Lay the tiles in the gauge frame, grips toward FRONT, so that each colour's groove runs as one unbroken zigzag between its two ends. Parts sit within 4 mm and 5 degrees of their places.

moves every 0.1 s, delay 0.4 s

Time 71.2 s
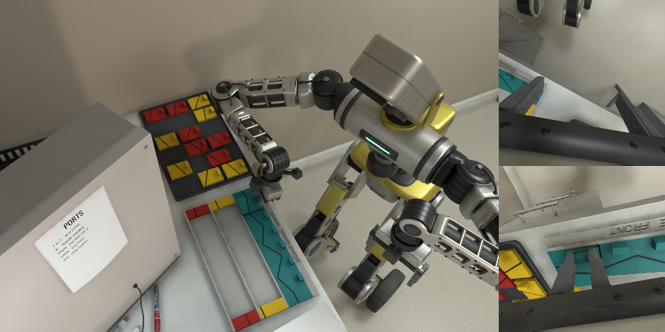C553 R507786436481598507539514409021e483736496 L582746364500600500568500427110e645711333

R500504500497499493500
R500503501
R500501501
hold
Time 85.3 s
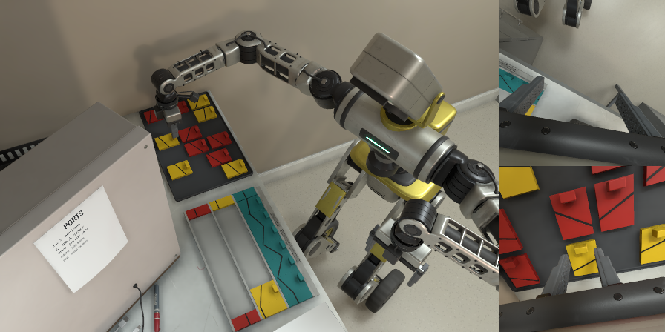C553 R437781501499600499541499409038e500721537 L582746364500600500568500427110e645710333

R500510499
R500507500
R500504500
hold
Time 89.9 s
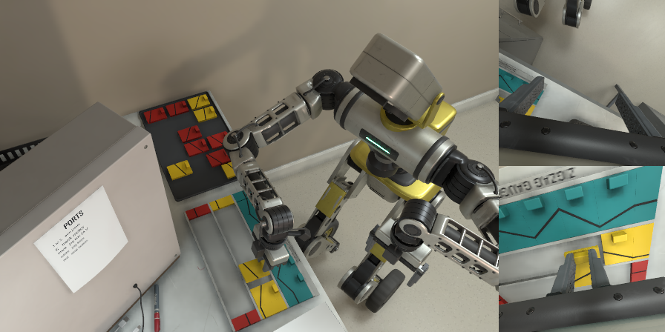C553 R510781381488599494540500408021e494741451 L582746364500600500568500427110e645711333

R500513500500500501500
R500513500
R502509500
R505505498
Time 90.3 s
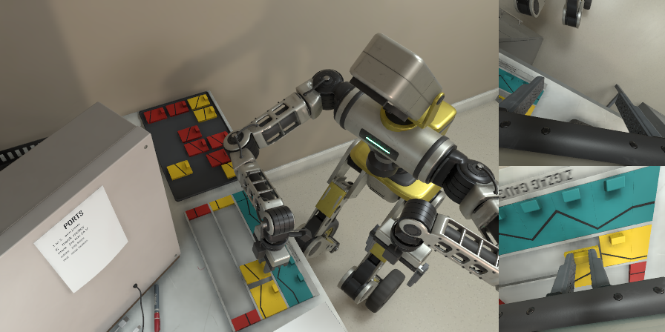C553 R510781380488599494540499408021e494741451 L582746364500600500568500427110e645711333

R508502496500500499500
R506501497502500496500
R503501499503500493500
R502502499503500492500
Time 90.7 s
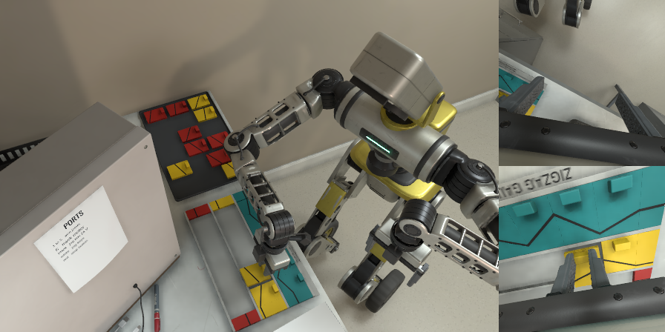C553 R510786380487599494540500408021e495742451 L582746364500600500568500427110e645710333

R501502499502499492500
R501502500501499495500
R501502500
hold
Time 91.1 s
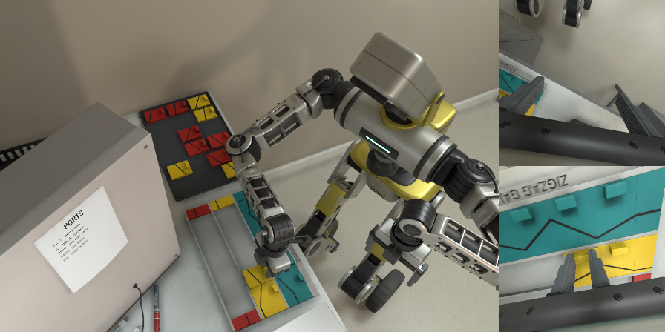C553 R512787379492600497540500408021e496743450 L582746364500600500568500427110e645710333

R501501500
hold
hold
R501501500500500499517
hold
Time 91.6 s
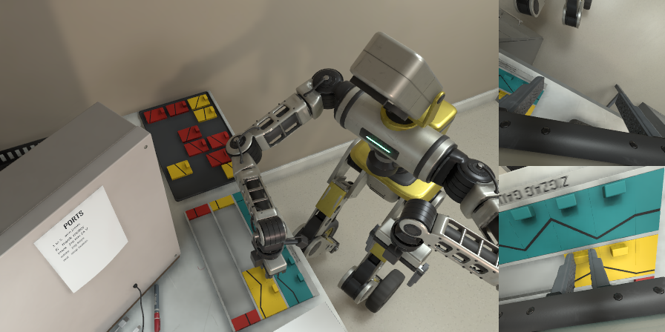C553 R512788379498600499540500408021e496743450 L582746364500600500568500427110e645710333

hold
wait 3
R499494500
R499486501
R498479508
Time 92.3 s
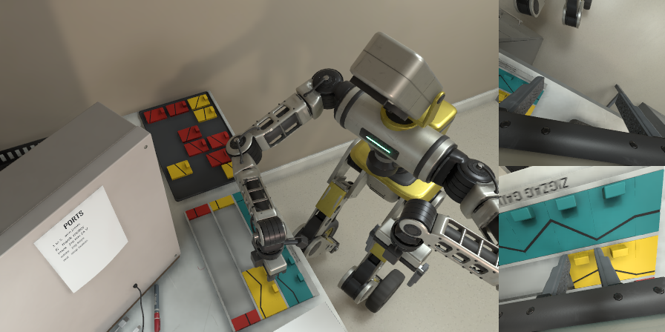C553 R512788379499600499540499408038e496744450 L582746364500600500568500427110e645710333

R495477518e487485513
R490482532501500501500e480483527
R486490544e477485540
R485496549e479488547
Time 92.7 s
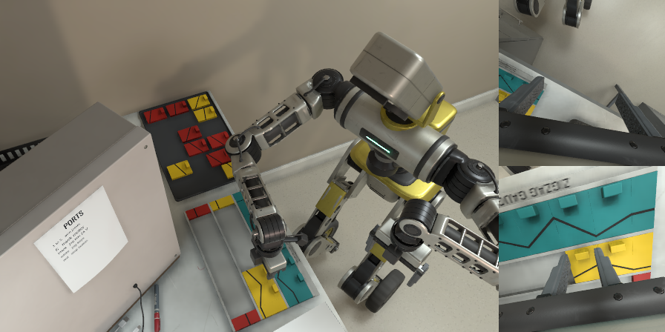C553 R512784380499600499540499408038e496742450 L582746364500600500568500427110e645710333

R485499550e484493549
R486501551e489497551
R486501551502500499500
R485501551
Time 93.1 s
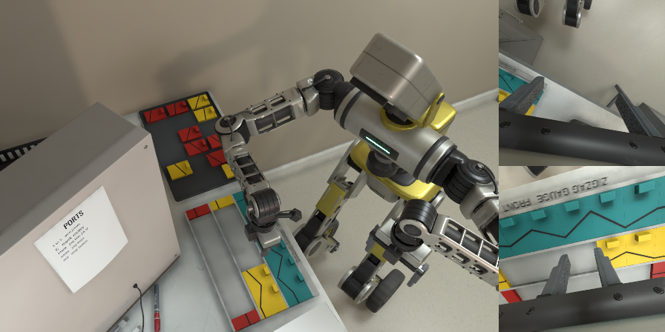C553 R507777395498600499540500408038e488736461 L582746364500600500568500427110e645711333

R484501550
R484501549501500500500
R485501549
R485500549
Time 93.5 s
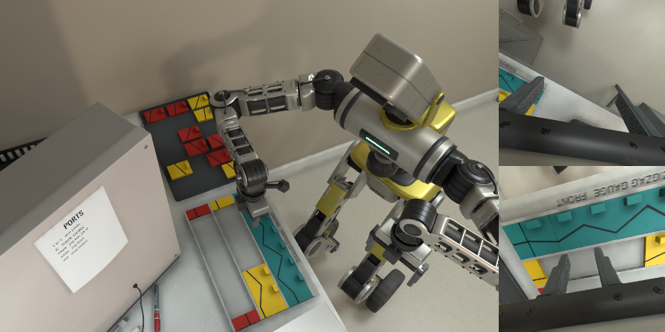C553 R501777417499600500540501408038e483734483 L582746364500600500568500427110e645711333

R485500549501500501500
R485500549
R485501550501500500500
R485501550
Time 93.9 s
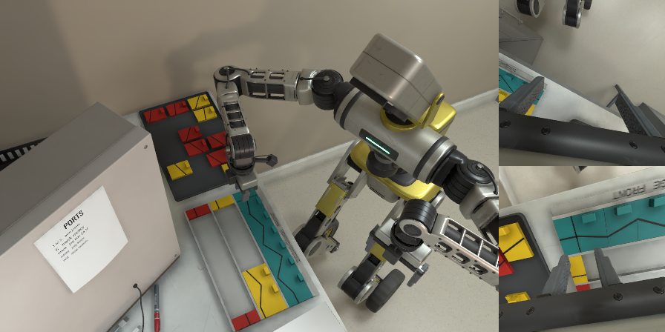C553 R494778439499600501540501408038e485731507 L582746364500600500568500427110e645711333

R486500550501500500500
R486500550
R484500550501500500500
R484499550
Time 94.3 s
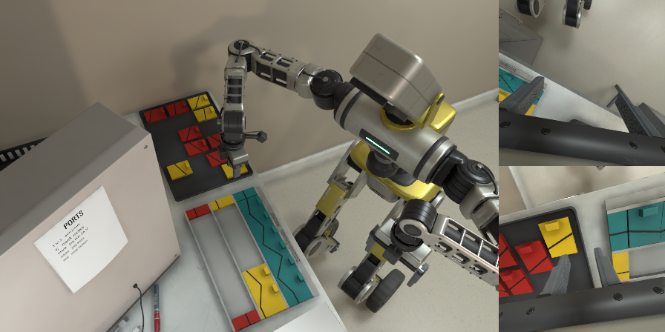C553 R487778461498600501540502408038e495725530 L582746364500600500568500427110e645711333

R485499549501500500500
R485500549
R484500550501500501500
R484500550e523492510
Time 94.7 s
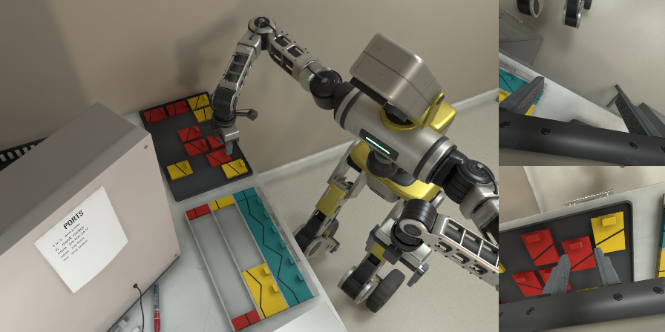C553 R481778484498600502540503409038e510715546 L582746364500600500568500427110e645711333

R484500550501500500500e519496508
R484500549501500500500
R486500549
R486501550
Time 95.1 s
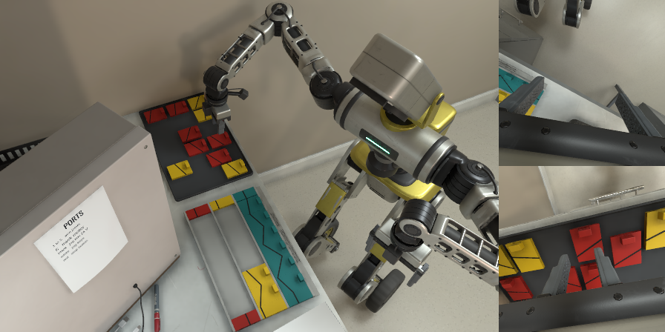C553 R474778506498600503540504409038e524707553 L582746364500600500568500427110e645711333

R486502548501500501500
R488504542
R490505533501500500500
R493505522
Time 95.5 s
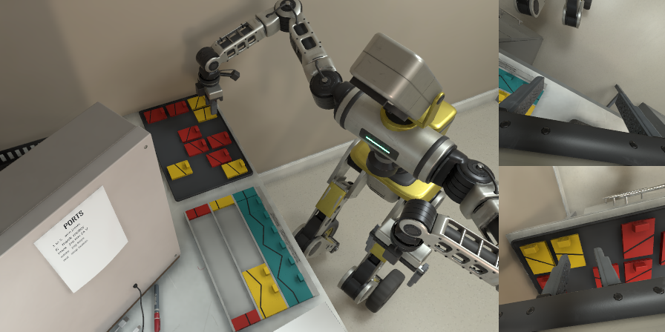C553 R467778528498600503540504409038e531705556 L582746364500600500568500427110e645711333

R496506513501500500500
R498504506
R499501502
hold
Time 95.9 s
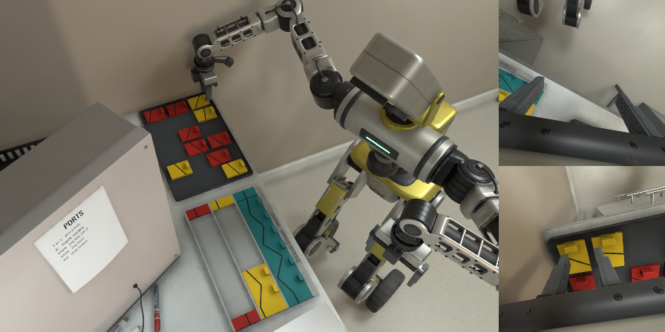C553 R462779545497600504540505409038e532705556 L582746364500600500568500427110e645710333

hold
R499506502
R499512504
R499514503
R499513502
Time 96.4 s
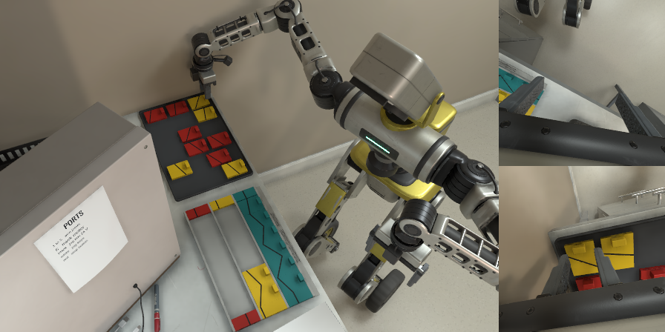C553 R461781547497600505540506409038e531706556 L582746364500600500568500427110e645710333

R499511501
R500508500
R500504500
R500501500
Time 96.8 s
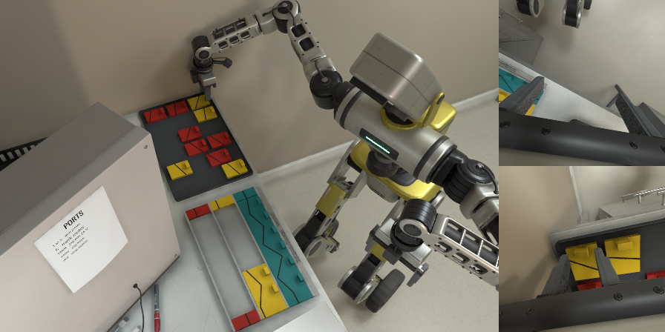C553 R461785548497600505540506409038e530707556 L582746364500600500568500427110e645710333

hold
R500500500500500500462
Re502504501
hold
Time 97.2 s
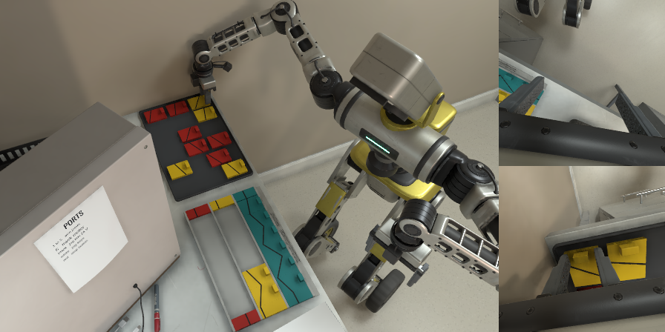C553 R461788548497600505540506409038e529707556 L582746364500600500568500427110e645710333

hold
hold
hold
R500493500
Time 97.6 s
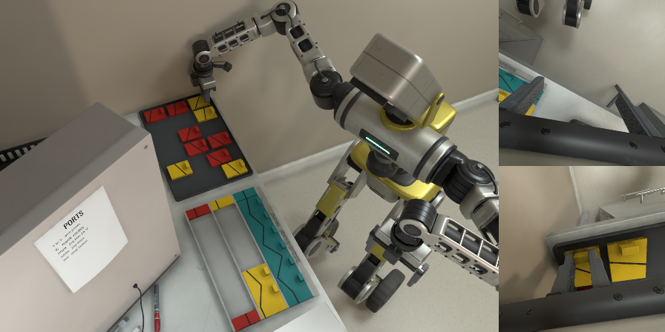C553 R461788548497600505540506409021e529708556 L582746364500600500568500427110e645711333

R501486498
R504482488
R507482476500500501500
R510487463
R514494453499500501500
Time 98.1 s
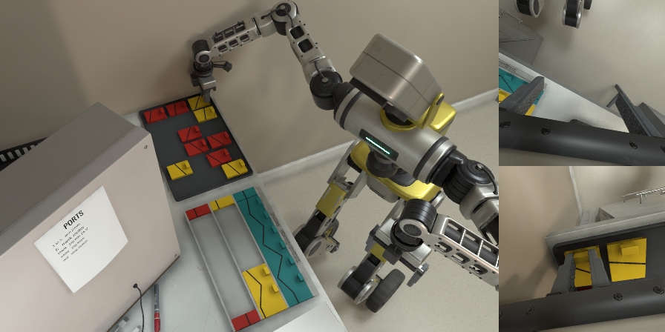C553 R461787548497600505540506409021e529708556 L582746364500600500568500427110e645711333

R515498448
R515499447499500501500
R514499447499500501500e488506497
R514499448
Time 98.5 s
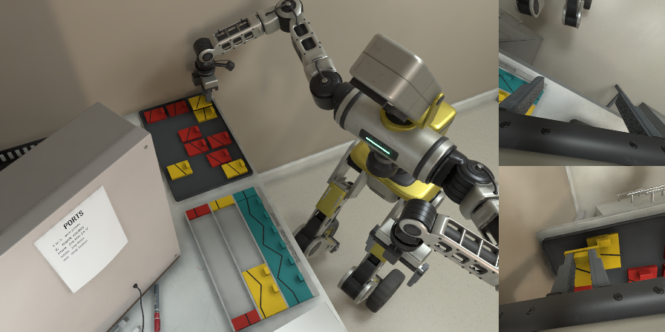C553 R464780538496600505540506409021e532706556 L582746364500600500568500427110e644711333

R515499448498500501500
R515499448
R515499448499500501500
R514501448
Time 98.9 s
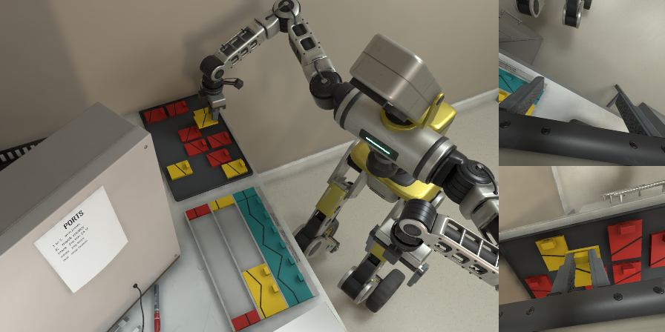C553 R470779515494600505540506409021e529706555 L582746364500600500568500427110e644711333

R515501448499500501500
R515500448
R515499448499500501500
R515500447499500501500e463524460
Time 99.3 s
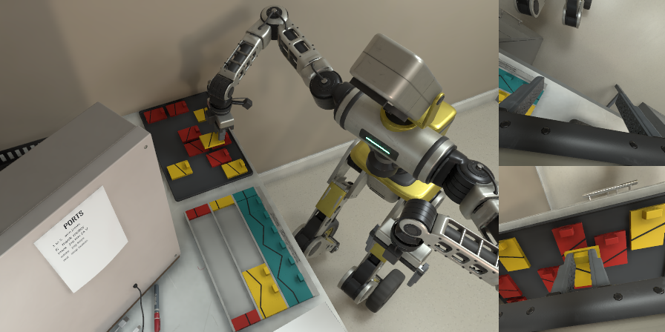C553 R477779492493600503540506408021e518710551 L582746364500600500568500427110e645711333

R515501447499500501500e465521454
R515501447499500501500e469521449
R515499447499500501500
R515499447499500501500
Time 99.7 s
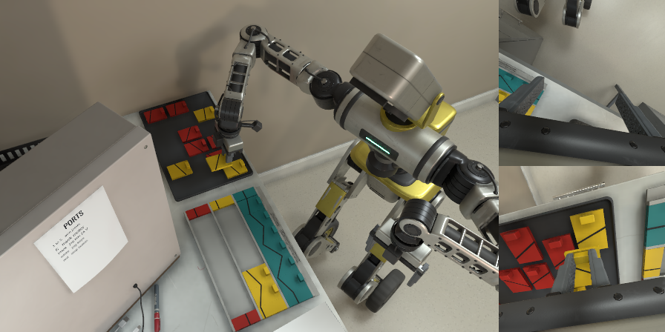C553 R483779469491600502540506408021e502720539 L582746364500600500568500427110e645711333

R514499448499500501500
R514499448499500501500
R515499448499500501500
R515500447499500502500
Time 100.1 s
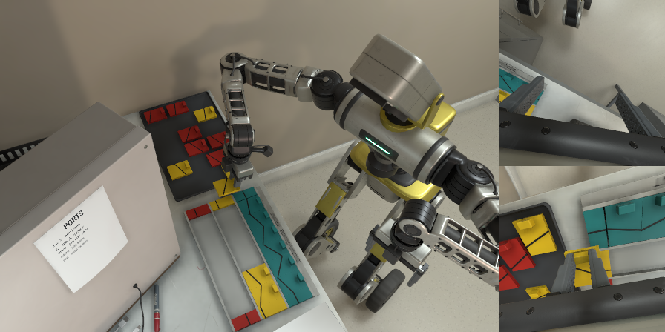C553 R490779446490599501540505408021e488730516 L582746364500600500568500427110e644711333

R516500447
R516500449499500501500e506492449
R513501456498500501500e507488458
R509503465
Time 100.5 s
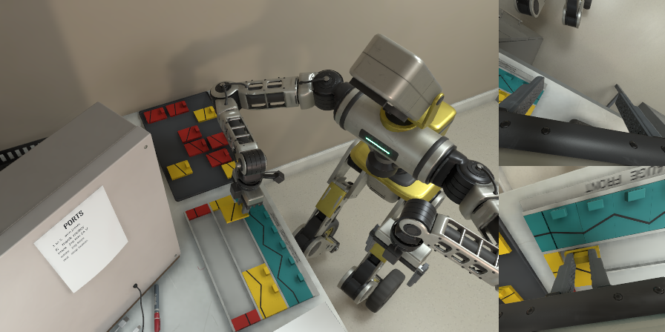C553 R496779422488599501539505408021e483735490 L582746364500600500568500427110e644711333

R506505476499499501500
R504505485
R502503493
hold
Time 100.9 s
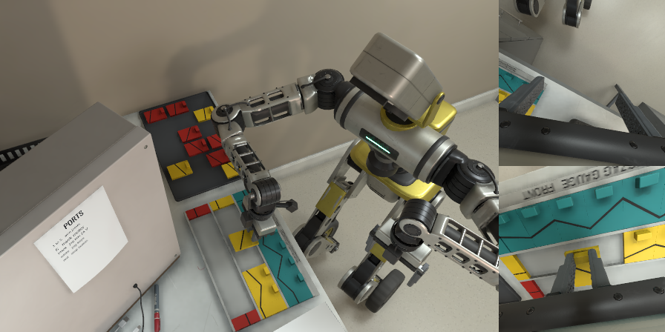C553 R503779400486599500539505408021e485734468 L582746364500600500568500427110e645710333

hold
hold
hold
R500508500
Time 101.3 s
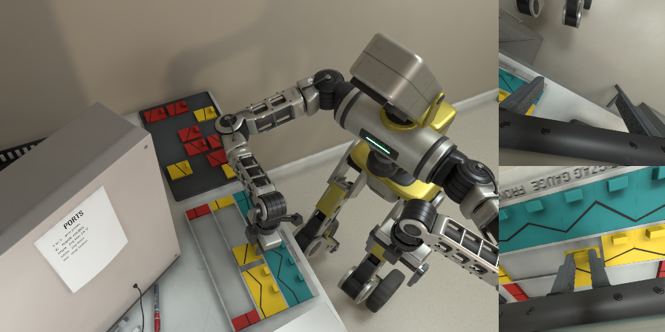C553 R505781393485599499540505408021e488734461 L582746364500600500568500427110e645711333

R500514499
R501514499499500501500
R502510499
R505506498500500500500
R508502496501500499500
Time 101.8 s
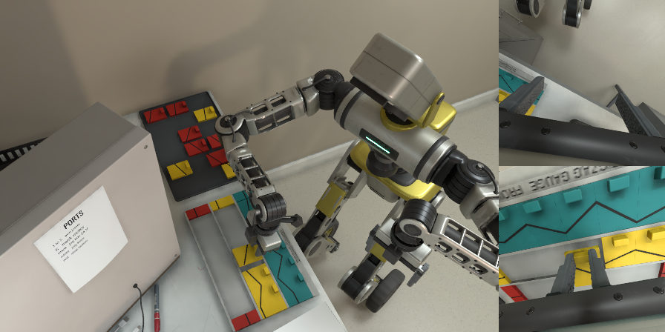C553 R505783393486599499539505408021e488735461 L582746364500600500568500427110e645711333

R506501497502500496500
R504501499502500492500
R503502499502499490500
R502502499502499490500
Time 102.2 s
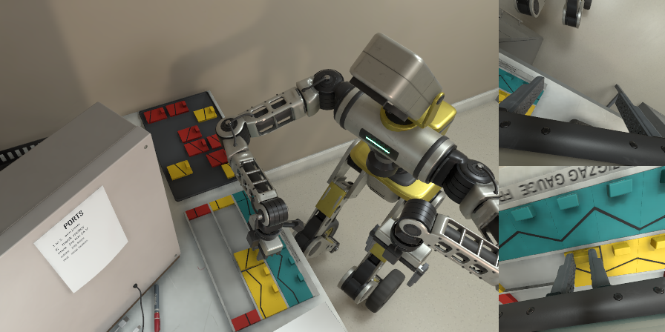C553 R506787392485599499539505408021e488738460 L582746364500600500568500427110e645711333

R502502499
R501502500501499497500
hold
hold
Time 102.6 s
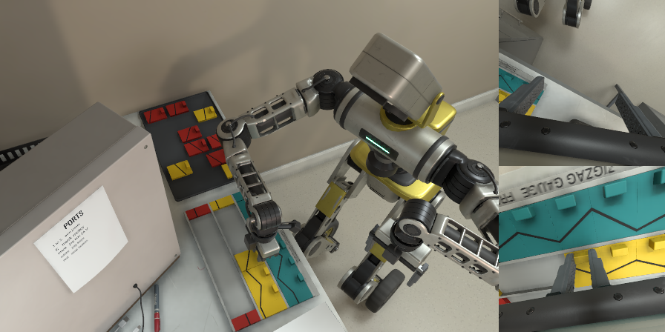C553 R506787392495600502540504408021e489738459 L582746364500600500568500427110e645711333

hold
R502501499500500500517
hold
hold
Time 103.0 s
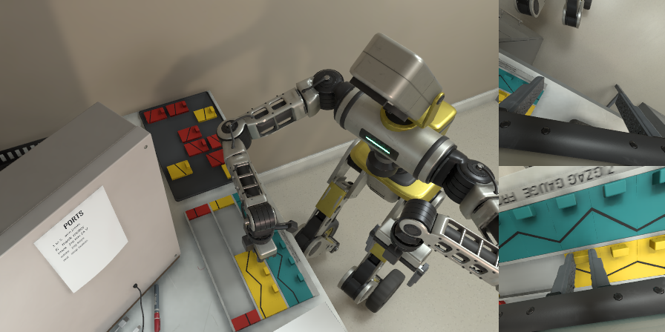C553 R506788392499600504540504408021e489739459 L582746364500600500568500427110e645711333

hold
hold
hold
hold
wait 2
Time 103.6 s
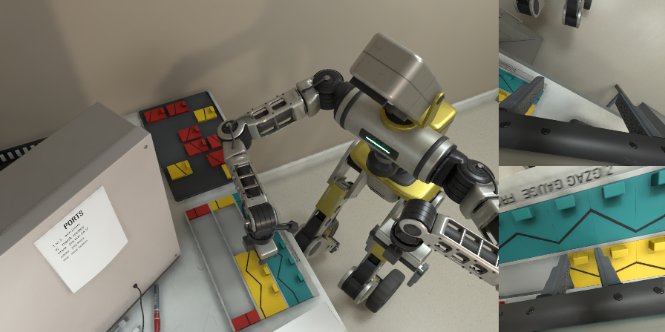C553 R507788391499600504540504408038e489739459 L582746364500600500568500427110e645711333

hold
R499500501
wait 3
R500493500
R499486502
R495480508
R489478516
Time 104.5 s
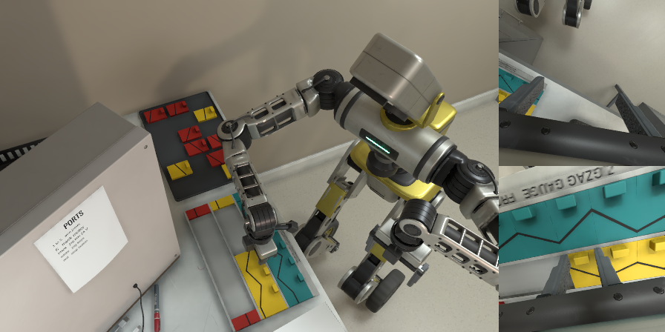C553 R506788392499600504540504408038e489739459 L582746364500600500568500427110e645711333

R480482528499500500500e488489530
R474490538e487492542
R471496542e489495547
R470499543500499499500
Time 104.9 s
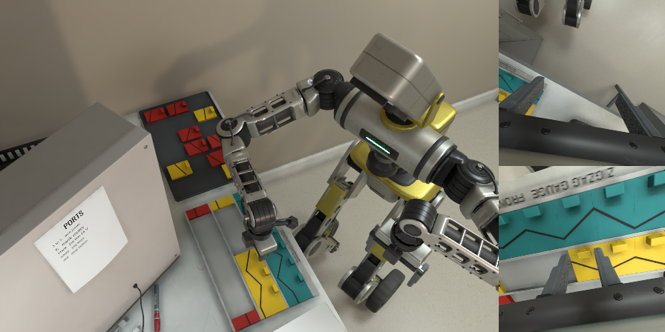C553 R506783393499600503540504408038e488737461 L582746364500600500568500427110e645711333

R469499543
R469500543500500500500
R469501543
R469501544500500500500
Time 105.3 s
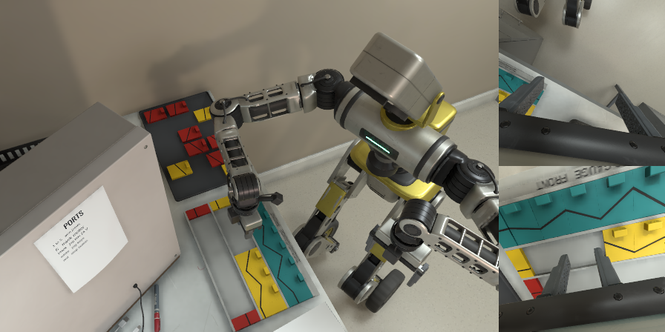C553 R495778408499600502540502408038e483733477 L582746364500600500568500427110e645711333

R469501544
R468500544499500500500
R468500544
R468500545
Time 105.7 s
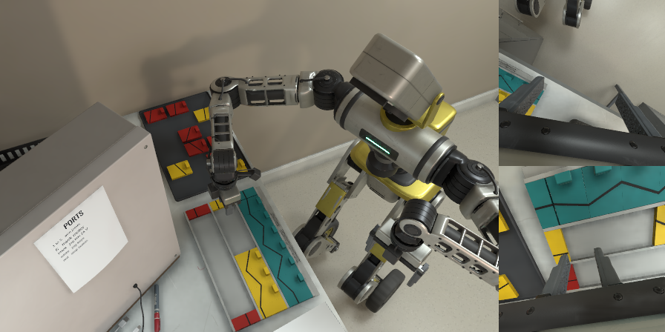C553 R481777427499600501541502409038e483732498 L582746364500600500568500427110e645711333

R469501543
R470501541
R473503536499500500500
R478506530
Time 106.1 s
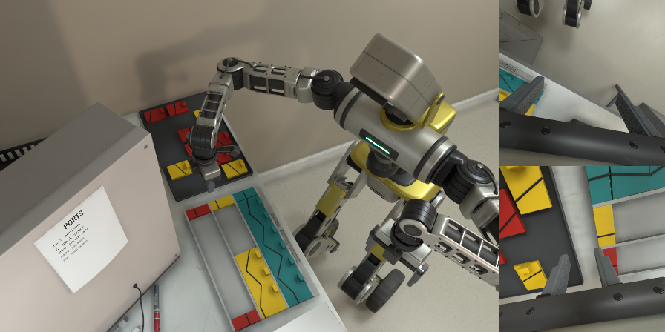C553 R467778447499600500541500409038e488729516 L582746364500600500568500427110e645711333

R486507520
R492505512
R496503505
hold
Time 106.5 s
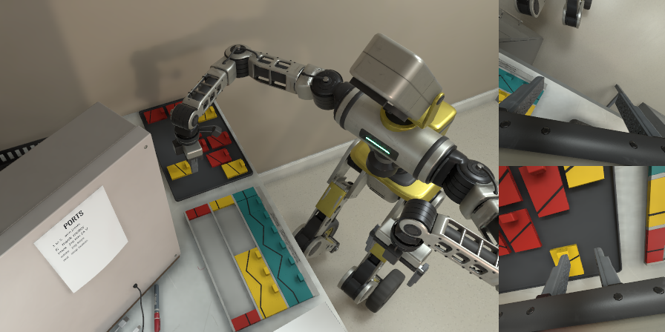C553 R454778465500600499541500409038e493726527 L582746364500600500568500427110e645711333

hold
hold
hold
hold
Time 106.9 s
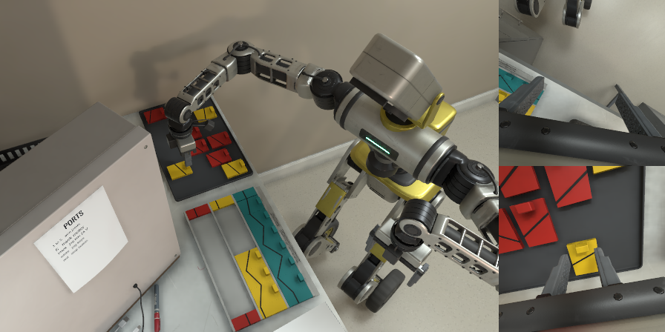C553 R450780471499600499541499409038e494725529 L582746364500600500568500427110e645711333

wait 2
R501506500
R501512500
R501514501
R500513501500501500500e500498500
R500511500
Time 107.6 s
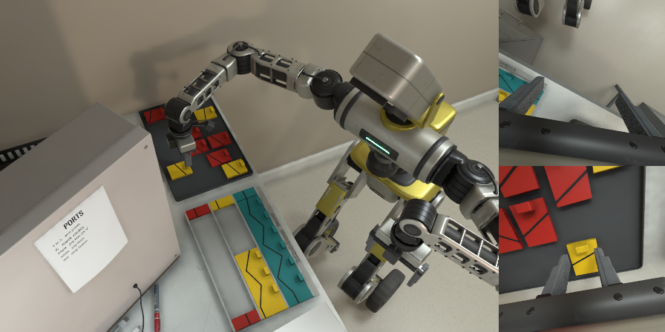C553 R450781471499600499541500409038e494725529 L582746364500600500568500427110e645711333

R500508500500500500500
R500505500
hold
hold
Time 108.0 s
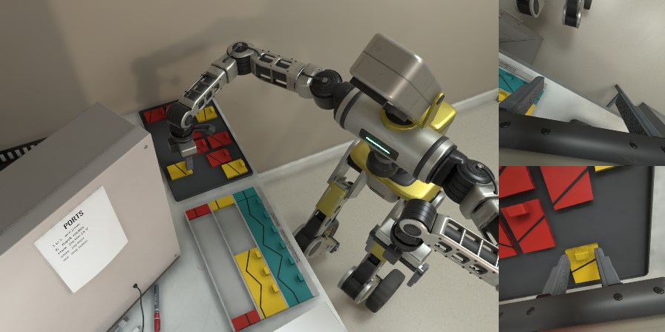C553 R450786471500600499540500408038e494726529 L582746364500600500568500427110e645710333

R500500500500500500462
hold
hold
hold
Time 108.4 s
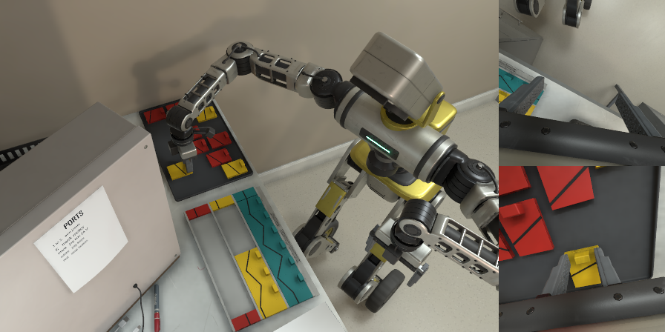C553 R450788471500600499540500408038e494726529 L582746364500600500568500427110e645710333

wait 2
R500494500
R502487499
R506481492
R512480483499500501500
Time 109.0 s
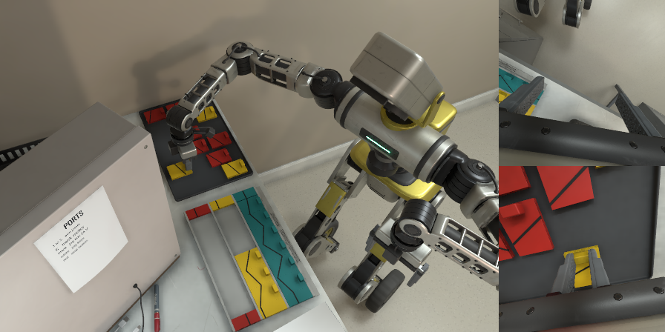C553 R450788471499600499540500408021e494726529 L582746364500600500568500427110e645710333

R521485472499500502500
R528492464499500502500
R530497460499500502500
R530499459
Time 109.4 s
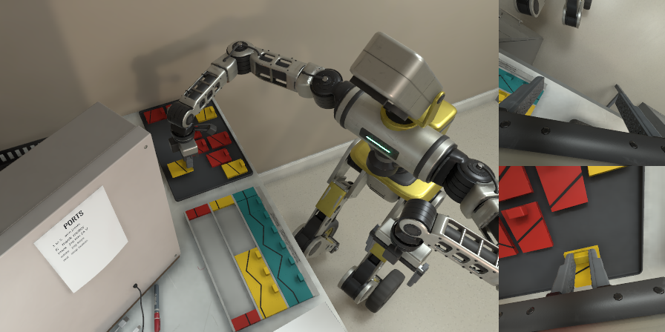C553 R452782469499600499540499408021e494725529 L582746364500600500568500427110e645710333

R531500459499500501500e488506474
R531500459499500502500e488505471
R530500459499500502500
R530500459499500502500
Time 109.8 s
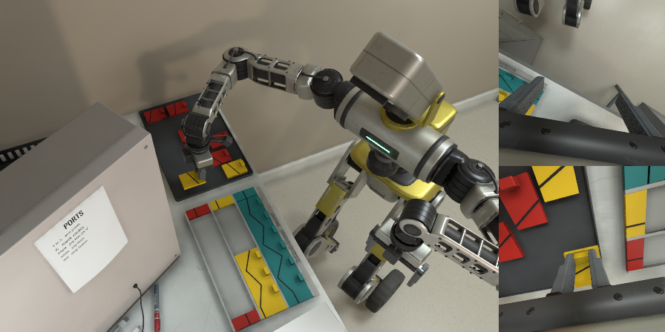C553 R464779453496600498540500408021e491727524 L582746364500600500568500427110e645710333

R530500459499500502500
R530499459498500502500
R530500459498500502500
R529500460499500502500e498504456
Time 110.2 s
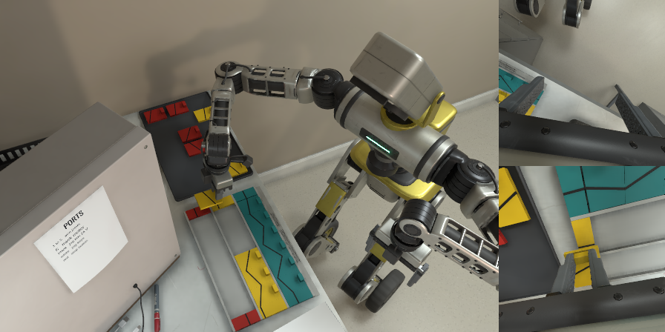C553 R478779435493600497540500408021e486730510 L582746364500600500568500427110e645710333

R526502466499500502500e500502461
R521503473
R514505482
R508505489
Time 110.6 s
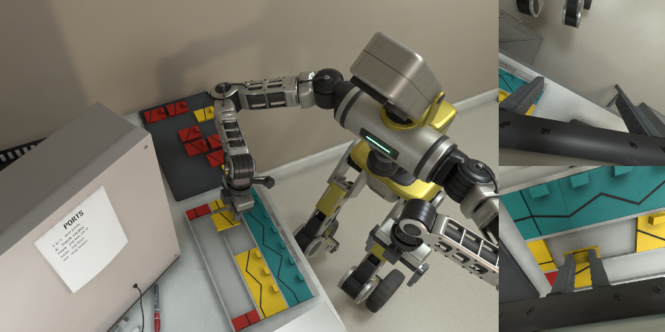C553 R491779417490599495540500408021e483734492 L582746364500600500568500427110e645710333

R504504495
hold
hold
R500500500500500501500
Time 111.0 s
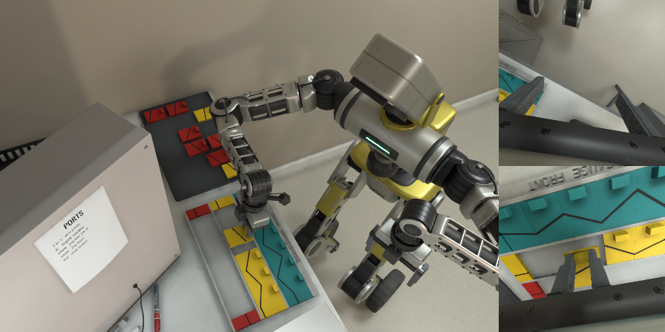C553 R499781406488599495540500408021e483736478 L582746364500600500568500427110e645711333

hold
R500499500
hold
hold
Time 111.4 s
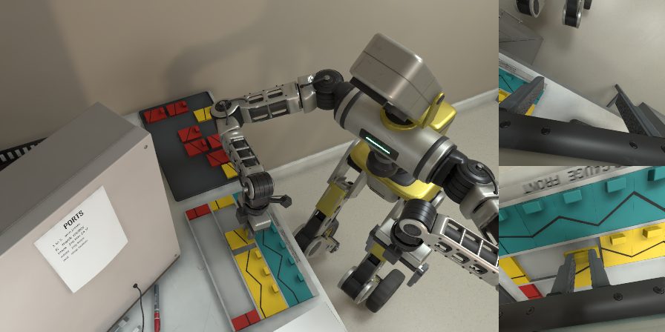C553 R499781405488599494540499408021e484736477 L582746364500600500568500427110e645711333

hold
R499500501
hold
hold
hold
